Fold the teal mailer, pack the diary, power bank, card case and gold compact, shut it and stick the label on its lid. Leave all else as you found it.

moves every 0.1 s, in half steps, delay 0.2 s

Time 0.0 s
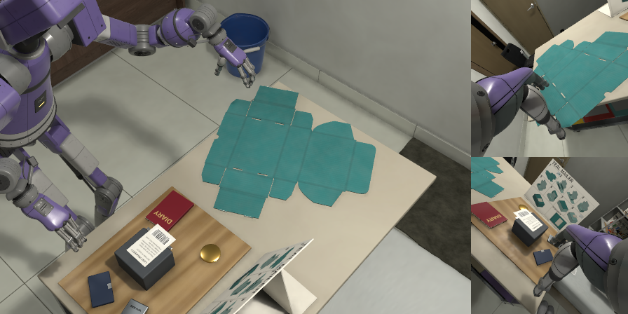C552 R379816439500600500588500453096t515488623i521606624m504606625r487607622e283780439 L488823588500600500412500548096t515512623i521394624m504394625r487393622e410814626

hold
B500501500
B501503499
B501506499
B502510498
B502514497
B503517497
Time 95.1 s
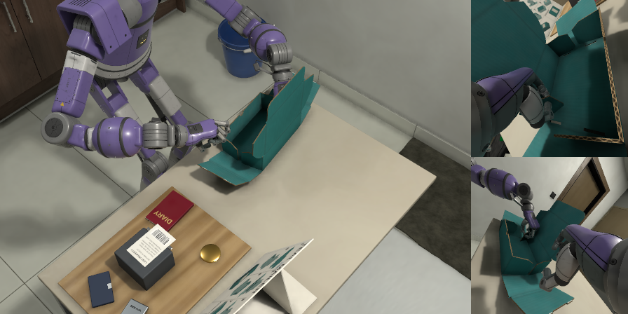C552 R476826518546588515583452527030t516516607i516578608m506544574r490540566e364805517 L529851565516598492500508600000t514463606i519449608m507455558r490457556e498822660

hold
hold
hold
hold
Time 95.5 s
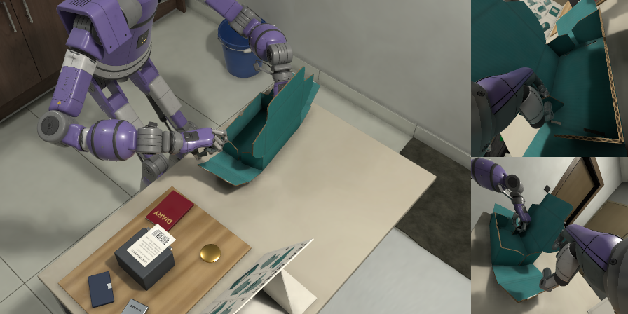C552 R475825513545588512585453525030t516516607i516578608m506544574r490540566e364804517 L529851565516598492500508600000t514463606i519449608m507455558r490457556e498822659

R504504500
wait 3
Rt500499501i500501502m500500501
Rt501495508i500507510m499501511
Rt501487515i502517516m498510532
Rt499478514i505524512m499539546
Rt497478507i507517505m501559535
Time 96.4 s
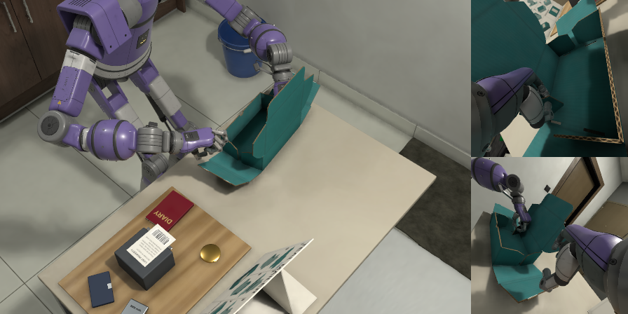C552 R475825513545588512585453525033t516514610i516581612m506543578r490540566e364804517 L529851565516598492500508600000t514463606i519449608m507455558r490457556e498822659

Rt501486501i506506501m502543515
Rt500495499i503502500m502524501
Rt500498500m500510500
Rm500506500
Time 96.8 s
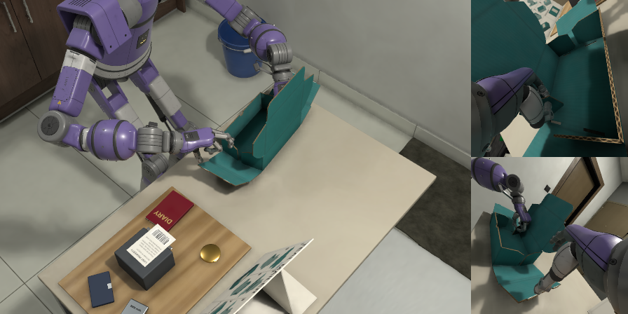C552 R475825513545588512585453525096t516489623i523604624m506598625r490540566e364804517 L529851565516598492500508600000t514463606i519449608m507455558r490457556e498822659

hold
R502504494502500498500t500503501i500493501m500497500
R491518461503498490500t499508501i500488501m500491500
R478532428505496484500t500513501i500486501m500488500
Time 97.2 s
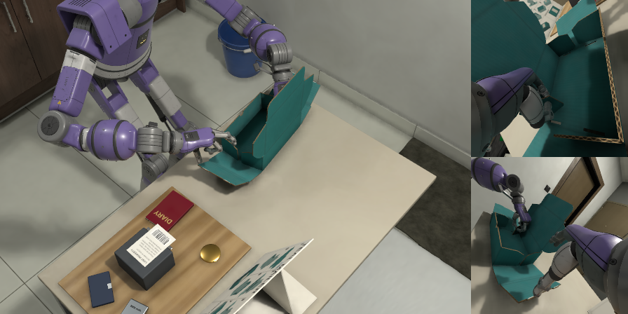C552 R475825513545588512585453525096t516488623i523605624m506606625r490540566e364804517 L529851565516598492500508600000t514463606i519449608m507455558r490457556e498822659

R475546420507494481500t500513500i500488500m500488500
R480556431507494481500t500511500i500488500m500488500
R486564455505498486500t500512500i500488500m500488500
R492570477503500490500t500514500i500488500m500488500
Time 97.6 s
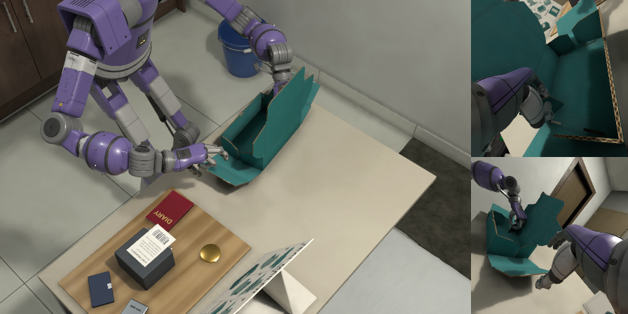C552 R471832499555581518577442525072t515503624i523588625m506592625r490540566e367812522 L529851565516598492500508600000t514463606i519449608m507455558r490457556e498822660

R504570498503500492500t500512500i500488500m500488500
R515558513503498492500t500510500i500495500m500488500e524526520
R524542528503494490500t500508500i500495500m500495500
R529526540505492486500t500496500i500507500m500505500
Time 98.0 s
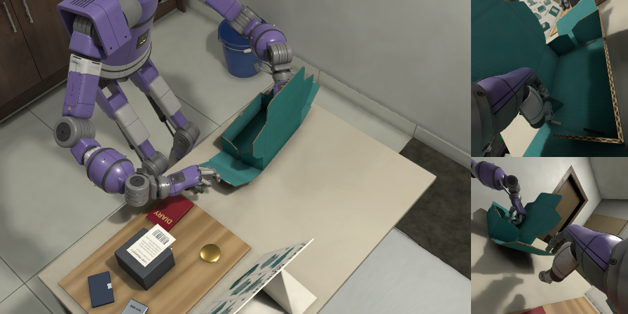C552 R470845496563575521571434524041t515518624i523572625m506576625r490540566e372820527 L529851565516598492500508600000t514463606i519449608m507455558r490457556e498822660

R532516550505492486500t500492500i501511500m500509500
R534508553505496486500i501512500
R536504553505502490500i500508499
R538506551504506496500
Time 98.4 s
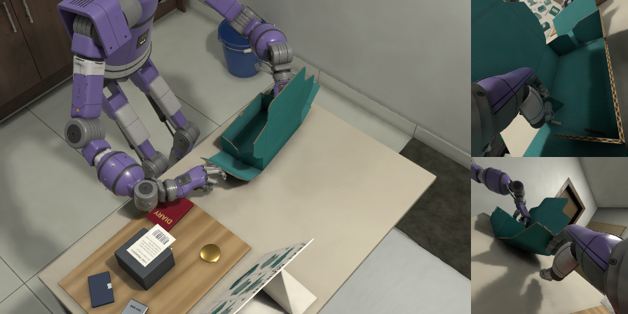C552 R475850504568568526564427525046t515517625i523577626m506578625r490540566e376824531 L530851565515599492500508600000t515463606i519449608m507455558r490457556e498822659

R533496541
R529484532500502500500e494502504
R524472526i501500501
R524464528500494500500i501500501
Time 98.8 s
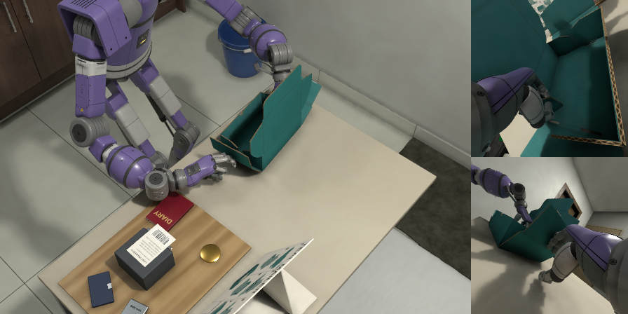C552 R482850514572564526560424522054t515514624i523584625m506581625r490540566e377829538 L529852565515599492500508600000t515463606i519450608m507455558r490457556e498822659

R529464532498482502500
R533468535498472504500
R535478535497466508500
R535488533493466511500i502504500
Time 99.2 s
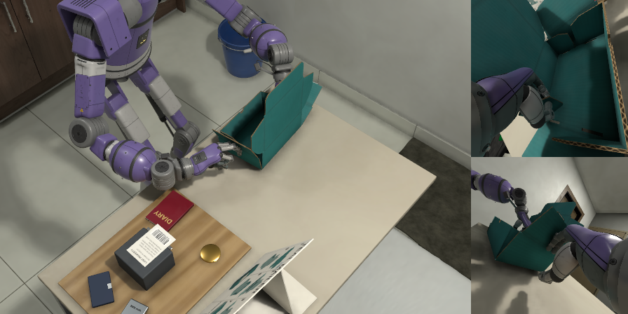C552 R487842521569565531559424527052t515513624i523579625m506581625r490540566e380827534 L530851565515599492500508600000t515464606i519449607m507455559r490457556e499822660

R526498524495476508500
Ri502507501
Ri502509501m501502500
R509508509496498504500i502510501
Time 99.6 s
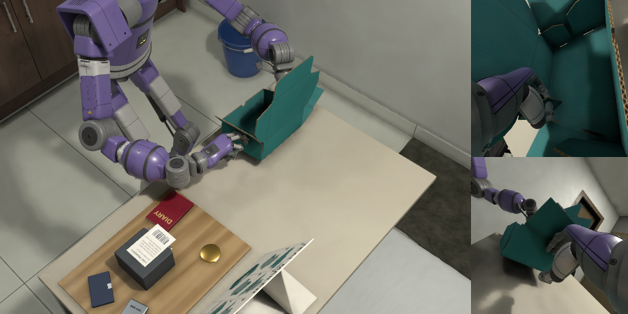C552 R491839526561568541556427539049t515513624i523576625m506579625r490540566e387824529 L531851566514599492499508600000t516465606i520450606m506455559r490457555e499822660

Ri502512501m501503500
R507508507498500502500i502513501
R496512504498508502500i502514501
R484518499500516500500
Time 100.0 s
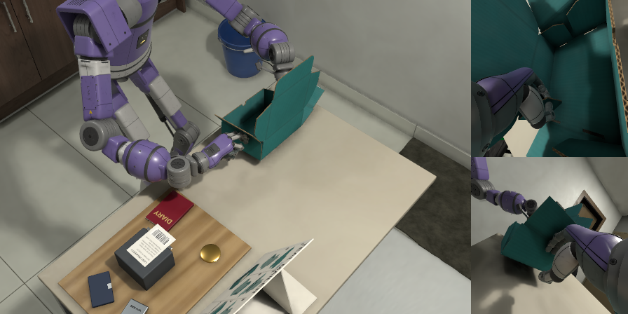C552 R491839526560568542556427540049t515513624i524575625m506579625r490540566e387824529 L531851566514599492500509600000t516465606i520450606m506455559r490457555e499822660

R477522494500520498500i502515500m500502500
R475522488500520496500m500499500
R479522484502520496500 L500528498
R480526482502518496500i501506500 L503526494
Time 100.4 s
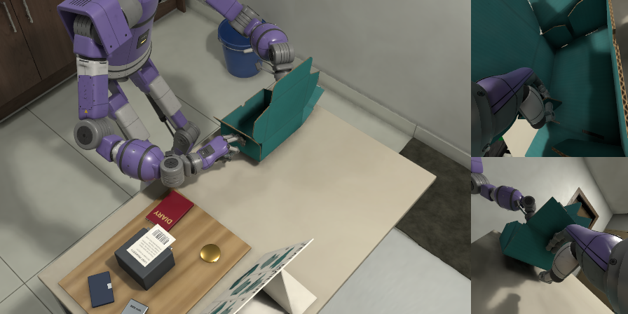C552 R488842525564568536559426533053t515513624i524582626m507582625r490540566e381826532 L530851566514599492500508600000t516465606i520451606m507455559r490457556e499822660

R482528479502518496500i501503500 L509524493
R486528481502516498500i500499500e480508520 L511522493
R493518489500510498500i500497500
R498508494500504500500i499496500
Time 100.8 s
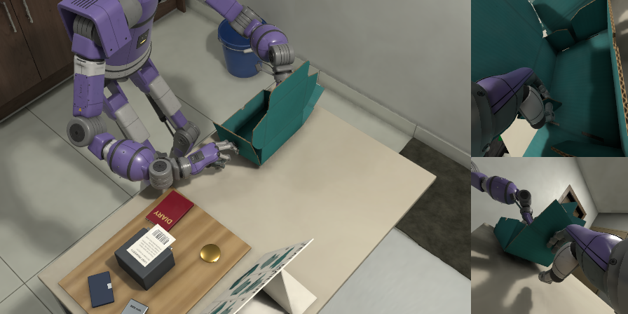C552 R483846521571565527560424524057t515513624i525589625m507581625r490540566e374829538 L531852565515599493500507600000t515465607i520451606m507454560r490457556e499822658

Ri499496500 Lt505480488
R502502500i499496500
Ri500496500
Ri500497500
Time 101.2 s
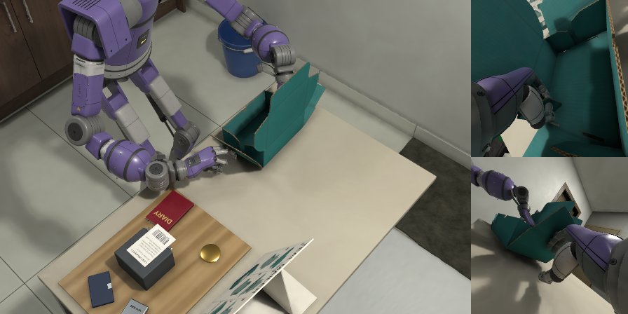C552 R482848519573564524561423521054t515513624i524585625m507581625r490540566e373829540 L532852564515599493500507600000t515465607i520451607m507454560r490457556e499822657

Ri500498500
R501502490498500502500
R496504474497498506500
R489502463497498510500
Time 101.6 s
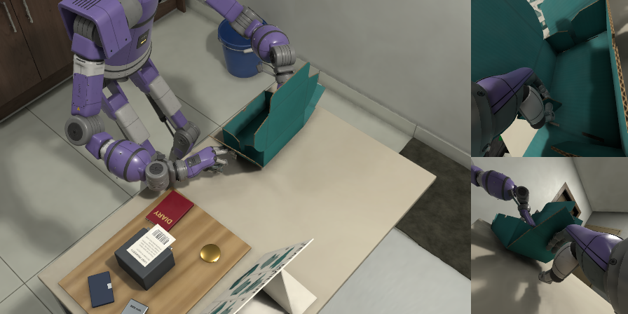C552 R482848519573564524561424521052t515513624i524580625m507580625r490540566e373829539 L532852564515599493500507600000t515465607i520451607m507454560r490457556e499822657

R487496459497500512500
R485488461497500512500 L502518500
R485482461497500512500
R487486469497500510500 L502516500
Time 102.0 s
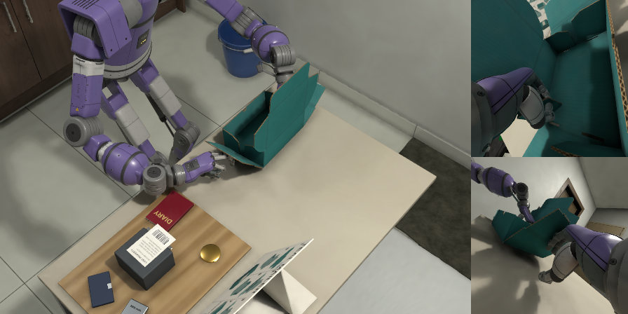C552 R479848512568570523566429523052t515513624i524580625m507580625r490540566e372825533 L532852564515599493500507600000t515466607i520451607m507454560r490457556e499822657

R495494484
R500500496
hold
hold
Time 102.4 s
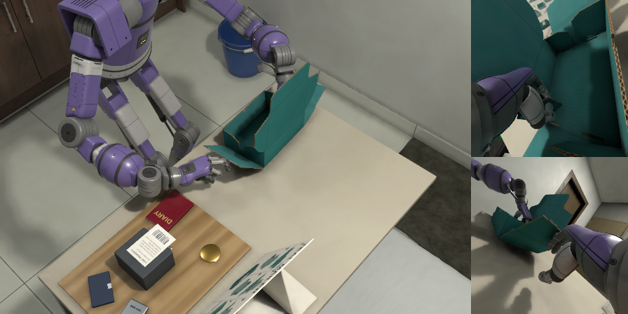C552 R476846507564574522570433525052t515513624i524580625m507580625r490540566e371822530 L532852564515599494500507600000t515465607i520451607m507454560r490457556e499822657

hold
hold
R500502500
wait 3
L502516498508500505500
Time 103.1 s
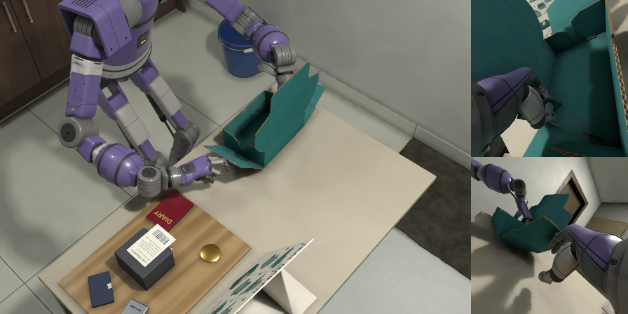C552 R476845507564574522570433525052t515513624i524580625m507580625r490540566e371822530 L532852564515599493500507600000t515465607i520451607m507454560r490457556e499822657

L502516496517500507500
L502514494521500508500
L502514496519500509500
R502500500 L502514498511498507500
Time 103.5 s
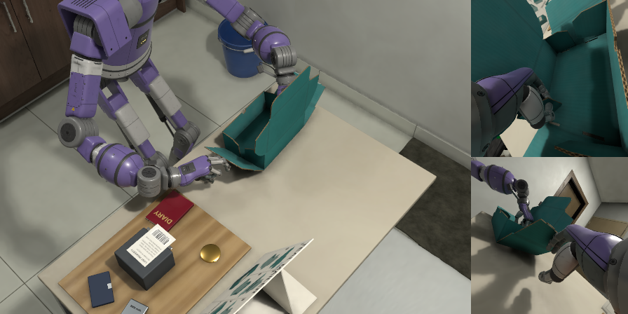C552 R476846507564574522570433525052t515513624i524580625m507580625r490540566e371822530 L532852563514599501500499600000t515465607i520451607m507454560r490457556e501820654

hold
L498516500502500504500
hold
R504498502
R513488511500498500500
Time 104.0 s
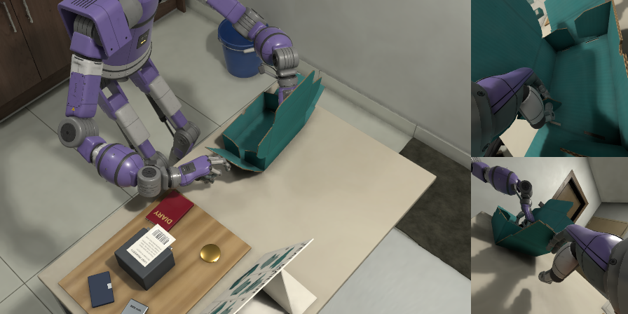C552 R476845507564574522570433525052t515513624i524580625m507580625r490540566e371822530 L532852563512599507500493600000t515465607i520451606m507454560r490457556e502818650

R522478520500494500500
R528472526500492498500i500501500
R530472526502492498500e515494489
R531474530502490498500e517496489
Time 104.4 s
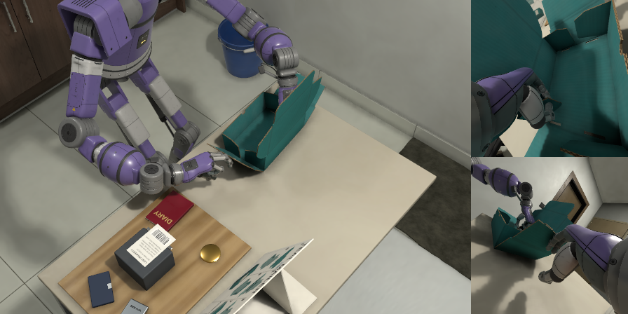C552 R479842510563574523569433527052t515513624i524580625m507580625r490540566e373822529 L532852563512599507500493600000t515465607i520451606m507454560r490457556e502818650

R531476530502490496500e521498492
R531482536502488496500e526502498
R529490538502488498500
R527498538502486498500
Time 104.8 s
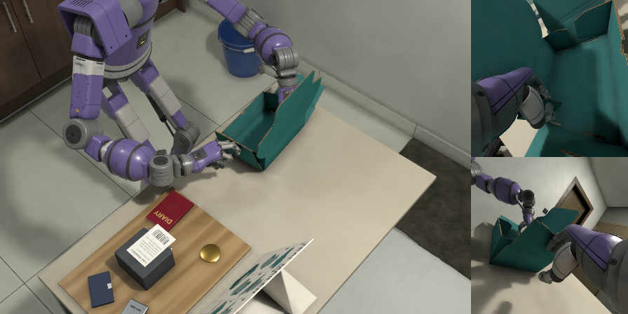C552 R485837516563572528566431530052t515513624i524580625m507580625r490540566e376821527 L532852563512599507500493600000t515465607i520451607m507454560r490457556e502818650

R527508536502486498500
R527516534502486496500
R523524532502486498500
R514518521
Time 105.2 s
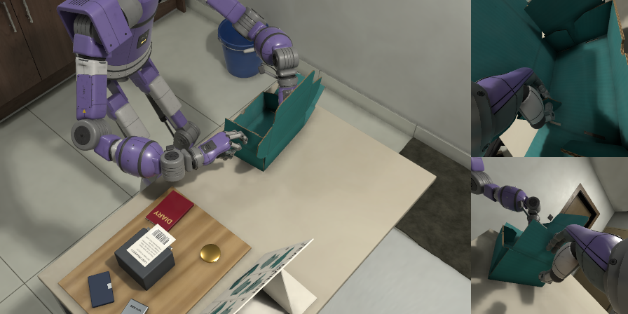C552 R491836525561571536561429536052t515513624i524580625m507580625r490540566e384823529 L532852563512599507500493600000t515465607i520451606m507454560r490457556e502818650

R505510508500498500500
Ri501501500
R502504502
R504504504498498502500t500503500i501498500m499497500
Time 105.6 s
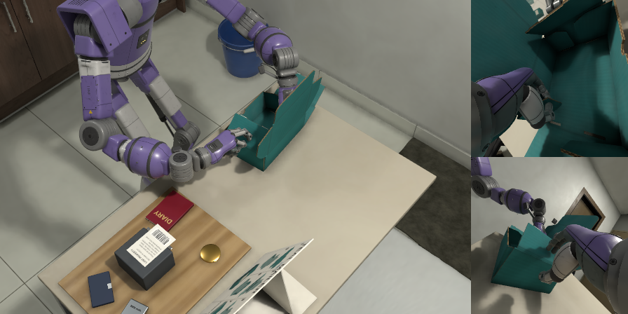C552 R493839529561569539558428538052t515513624i523580625m507580625r490540566e387824530 L532852563512599507500493600000t515465607i520451606m507454560r490457555e502818650

R509504511493488511500t500504500m499498500
R516504523485478517500t501514498i500493500m500493499r500500498
R520504526482476522500t502525495i499487499m500488497r500500497
R520506526480478524500t502525494i499486498m500487497r500500497
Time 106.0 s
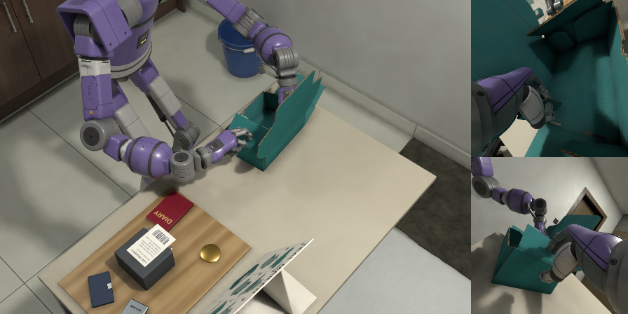C552 R494839530557571540558430542048t515515624i523579625m506578625r490540566e388823529 L532852563512599507500493600000t515465607i520451606m507454560r490457555e502818650

R516508519478482526500t501519494i500488497m500489497r500500497
R515510517476488524500t501512497i500493499m500497500r500500497
R515514515474492524500t500506499i501500500m500501501r500500497 L496516500
R515518515474494526500t500500501i501505501m500505502r500501498
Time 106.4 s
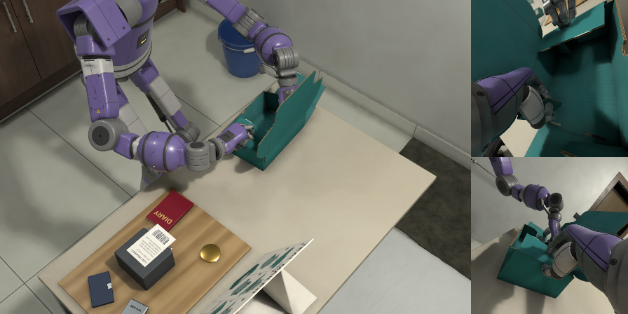C552 R496840534538585536560448560022t516529622i523567624m506566622r490540562e397817523 L532852563513599507500493600000t515465607i520451606m507454560r490457555e502818650

R513524515472496526500t499499501m500507503
R513528515472496526500t499500500r500501501
R511532513472496528500i500502501
R509540511470496529500t500506499i500501501m500505503
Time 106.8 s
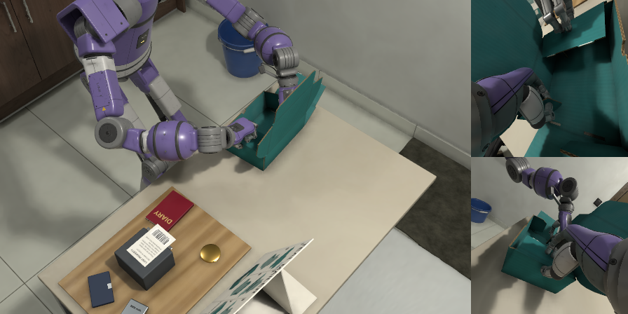C552 R497840535520596519565472571029t516524624i524569624m506566621r490541559e404811519 L532852563512599507500493600000t515465607i520451607m507454560r490457555e502818650

R505548510470496529500t500510498
R503556508470496531500t500512498i500503503m500503502
R498562502470496529500t500515498
R504504496500500500500 L504504496500500500500
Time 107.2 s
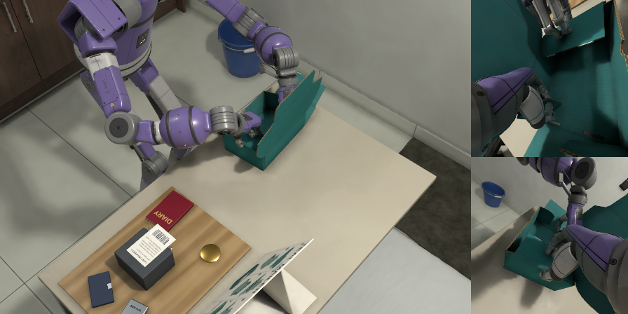C552 R499840537504600501565497576034t516516625i523565621m506565621r490542560e413805518 L532852564512599507500493600000t515465607i520451607m507454560r490457556e502818650

R501504492510502495500t500512499i501509505m500508504
Rr500499501
Rt500508499i500501501m500499501
hold
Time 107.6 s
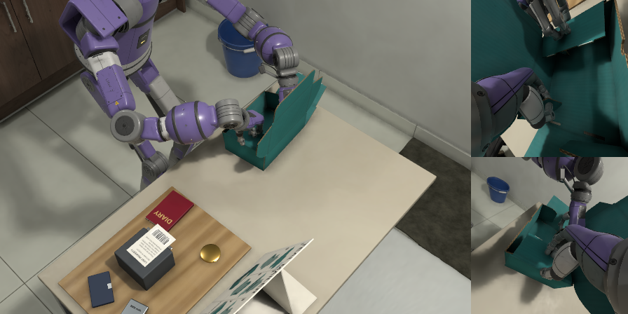C552 R499839537499600497565503576031t516522624i523567624m506569624r490542560e415804518 L533852563514599507500493600000t516465607i520451607m507454560r490457555e502818650

hold
R496508496511502489500r500500501
R487508493524506478500t499506499i500503500m500501500r500500502
R481508490530508473500t499496500i500510501m500509501r500500503
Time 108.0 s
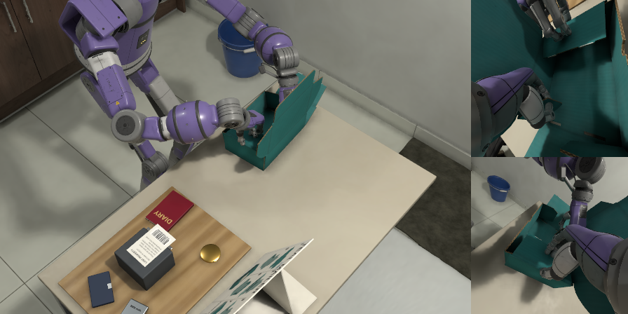C552 R500839537498600496565504576032t516521624i523567625m506569625r490541561e416803518 L533852563513599507500493600000t516465607i520451607m506454560r490457556e502818650

R479510492528510476500t500487500i500516500m500516500r500500503
R480508498524512478500t501484500i500515500m501515500r500500503 L498510500500500500500
R478506500522516478500m501512500 L496512502498500498500
R474504504519522482500t500495500m501508500 L496514502496500496500
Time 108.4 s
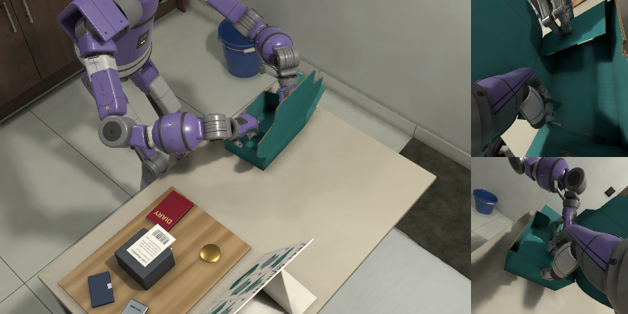C552 R497839536515598514567480571045t515518624i523578626m506577625r490541564e404809518 L533852563513599507500493600000t516465607i520451607m506454560r490457556e502818650

R473504510513528485500 L496516502496500496500
R471504516507534489500m500501500 L496518502496500496500
R470506521505536492500i501499500m500497500 L496520502498498498500
R472506522503538494500 L498520500500498500500
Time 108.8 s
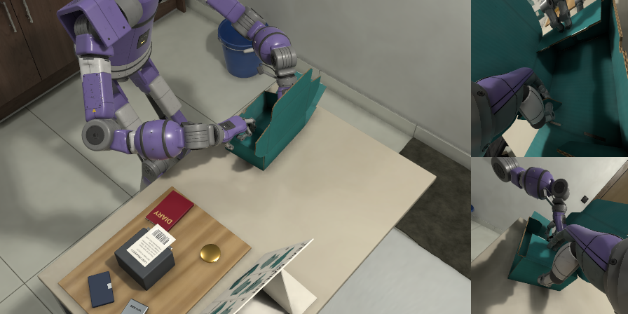C552 R492839537531593522573462557067t515507624i523587625m507590625r490541566e390815520 L533852564517598504500496600000t516465607i520451607m507454560r490457556e501819653

R476506524503538494500m500497500
R480504524504538496500i500498500
R484504523502538496500
R490502521502538496500m499498500
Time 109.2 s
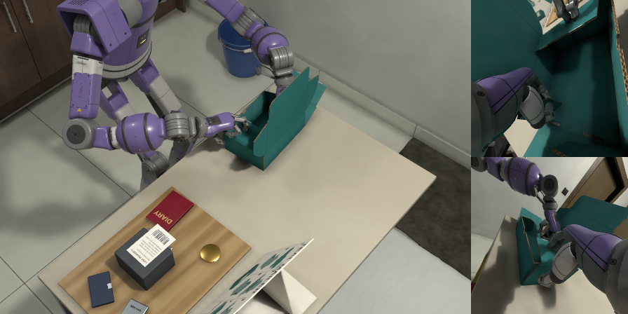C552 R487840542541590515584457534066t515507624i524587625m507588625r490541566e375817524 L532853564520598502499498600000t516465607i520451607m507454560r490457555e500820654

R493502519502540498500m499499500
R497504514500540498500
R501504512498538498500
R505504512500538500500
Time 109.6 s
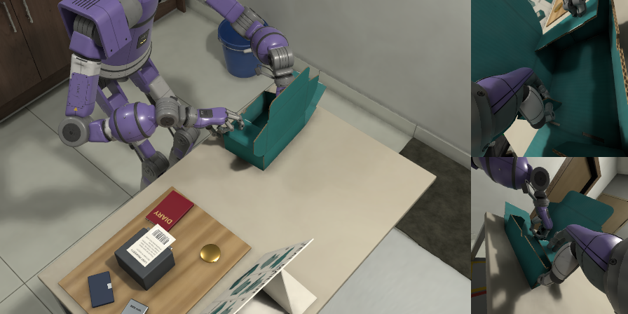C552 R484840547546589502588453504065t515507624i524587625m506586625r490541566e369830542 L532853564520598502499498600000t516465607i520451606m507454560r490457555e500820654

R507504509500538500500
R512504501500532500500
R520502496500526502500
R527504492498520502500
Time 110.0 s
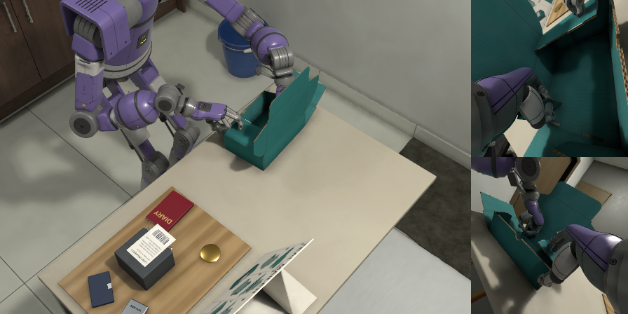C552 R484840549547588491586452483065t515507624i524586625m506586625r490541566e372837559 L532853564520598502499498600000t516465607i520451606m507454560r490457555e500820654

R531504489498516502500e540508521
R521504492
R506502498
R488502503500490500500
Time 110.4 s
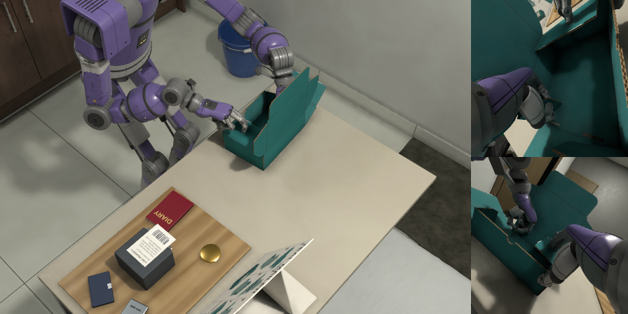C552 R489840547544588483582453469065t515506624i524586625m506586625r490541566e381841568 L532853564520598502499498600000t516465607i520451606m507454560r490457555e500820654

R478502504500478500500i500500501
R482502497500470500500
R491502491500466500500
R497502486502464502500
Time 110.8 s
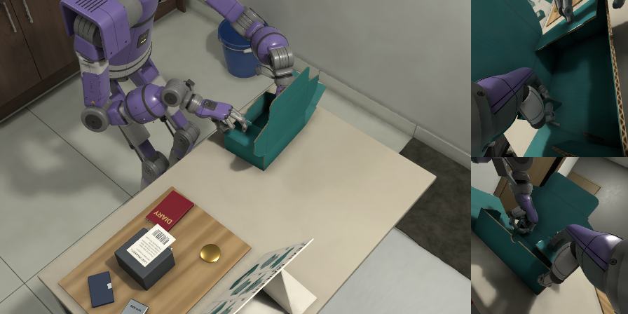C552 R486840548546588487585452478066t515507624i524588626m506586625r490541566e374838559 L532853564520598502499498600000t516465607i520451606m507454560r490457555e500820654

R501502484502464502500i500497500
R503502484500464500500
R503502484500462500500m501500500
R505502484502462500500i500497499
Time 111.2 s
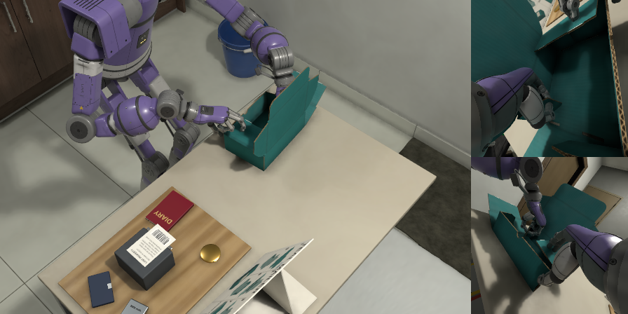C552 R486840546547588498588453498066t515507624i524588626m506586625r490541566e371831543 L532853564520598502499498600000t516465607i520451606m507454560r490457555e500820654

R508502479502462500500
R514502475502464500500
R518504470502464498500
R522504470502464498500i499499500
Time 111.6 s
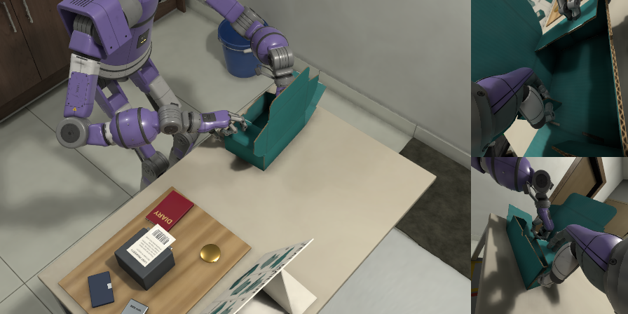C552 R487840542546588513584452525065t515507624i524586625m507586625r490541566e372813521 L532853564520598502499498600000t516465607i520451606m507454560r490457555e500820654

R528502470502464498500
R528500472504464496500i499500500
R526500474504466496500m499500500
R517502485502478498500
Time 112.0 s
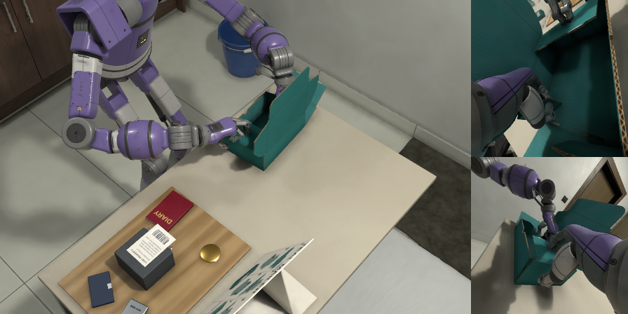C552 R490841537543587524576451543064t515507624i523585625m507587625r490541566e380811518 L532853564520598502499498600000t516465607i520451606m507454560r490457555e500820654

R507502493i501501500
Ri501501501m500500501
hold
R502502500500500500500t500503500i500496500m500497500
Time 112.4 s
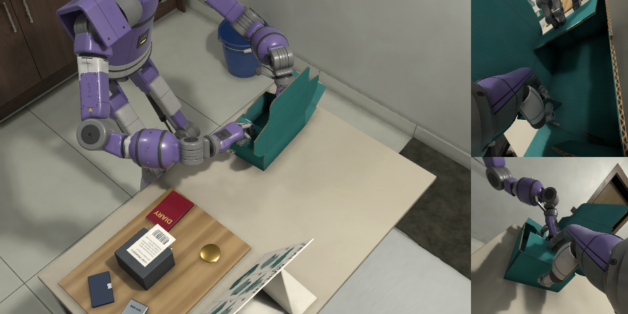C552 R493840534540586532567448554065t515507624i524586625m506587625r490541566e389813519 L532853564520598502499498600000t516465607i520451606m507454560r490457555e500820654

R508508501504494498500t500505500i500496500m500495500 L500516498502500506500
R512514503505488494500t500505500i500496500m500495500 L502516498505500508500
R514516503503486494500t500505500i500495500m500495500
R512514503500486498500t500504500i500495500m500495500
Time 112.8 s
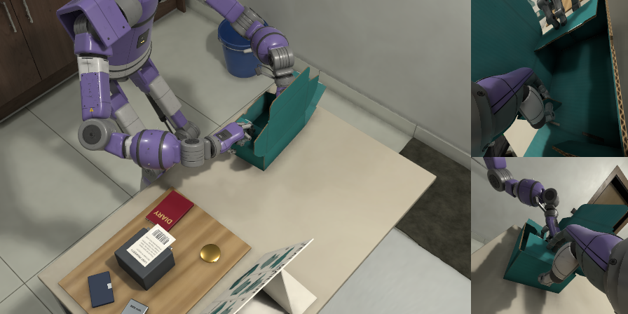C552 R495841535541584536563445556058t515511624i524583626m506584625r490541566e391814520 L532853564519598503499497600000t516465607i520451606m507454560r490457555e501820653

R512514505493488509500t500504500i500500499m500501500
R512516505485488515500t500504500i500502500m500502500
R510516501478490522500t500504500i500502500
R508516501474492524500t500504500
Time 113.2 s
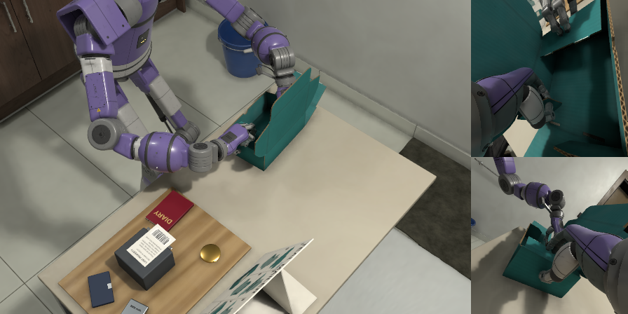C552 R496844536536586537559449562051t515515624i524580625m506582625r490541566e396814520 L533852563518598503499497600000t516465607i520451606m507454560r490457555e501819653

R508516503472492524500t500504500
R506518503472492524500t500503500
R504518502472492524500t500499500e535470487
R504518500474494522500t500505499i500496500m500496499r500500499
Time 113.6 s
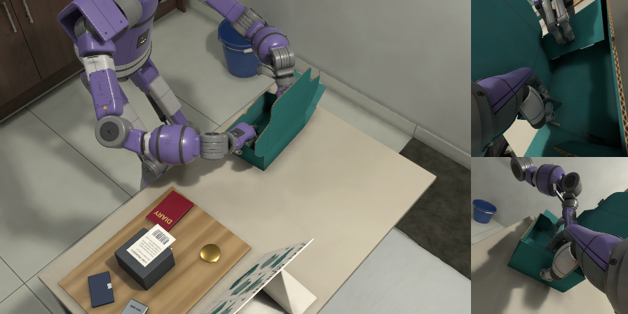C552 R497847536519596521561472574048t515519624i524582625m506583625r490541566e403809518 L533852563518598503499497600000t516465607i520451606m507454560r490457555e501819653

R504518498476496520500r500500499 Lt503481488i503513491
R504520498478498520500t500506499i500496500r500500499
R504520500476498520500t500504500i500496500m500497500
R504520502476498520500
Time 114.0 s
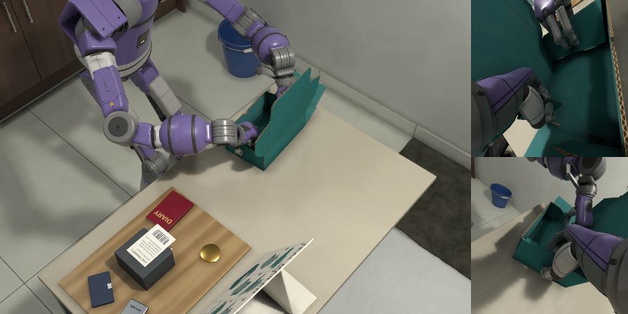C552 R497849535503600503561496579041t515524624i524580625m506580624r490540562e410804516 L533852564518598503499497600000t516465607i520451607m507454560r490457555e501820653

R502518502478500520500t500503500i499497500m500497501
R502514502479500518500t500505499i499497500m500497500
R502510502485500513500t501507499i500496500m500497500 L500518500
R502508500489500509500t501508498i500496499m500497499r500500499
